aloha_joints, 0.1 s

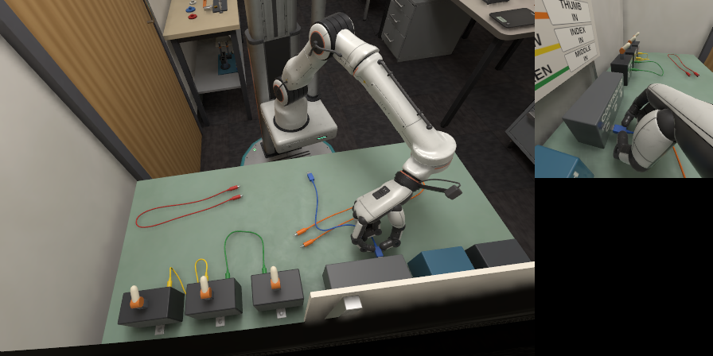R joints -16 30 83 -75 81 128, 771 3 35, 55 -11 -82, -21 -98 -1, 3, tips 24 49 155, 26 81 158, 9 64 88, -15 62 78, -32 60 71. Torso joints 287. Base. Camera 927 -283 748, -56 8 -82, 27 96 -9
[-0.277, 0.516, 1.456, -1.318, 1.413, 2.241, 0.02, 0.024, 0.049, 0.155, 0.026, 0.081, 0.158, 0.009, 0.064, 0.088, -0.015, 0.062, 0.078, -0.032, 0.060, 0.071, 0.287, 0.000, 0.000, 0.000]

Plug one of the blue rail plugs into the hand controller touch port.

[-0.274, 0.524, 1.444, -1.317, 1.412, 2.236, 0.00, 0.026, 0.059, 0.151, 0.028, 0.070, 0.152, 0.009, 0.064, 0.088, -0.015, 0.062, 0.078, -0.031, 0.060, 0.071, 0.287, 0.000, 0.000, 0.000]
